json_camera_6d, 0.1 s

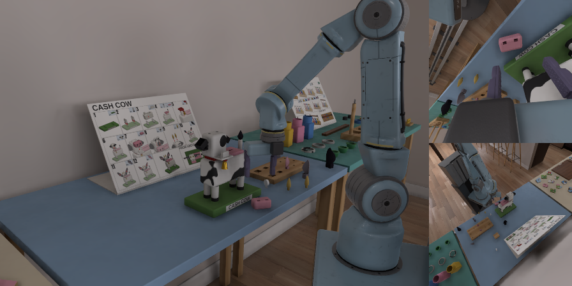R 160 79 1030, -1 96 26, -97 6 -25, 65. Base. Camera 461, 2 -96 -27
{"arm": {"position": [0.160, 0.079, 1.030], "rotation": [0.260, 0.257, -0.931, -0.966, 0.058, -0.254], "gripper": 0.065}, "base": [0.000, 0.000, 0.000]}

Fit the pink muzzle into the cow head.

{"arm": {"position": [0.163, 0.125, 1.043], "rotation": [0.272, 0.259, -0.927, -0.962, 0.059, -0.266], "gripper": 0.065}, "base": [0.000, 0.000, 0.000]}
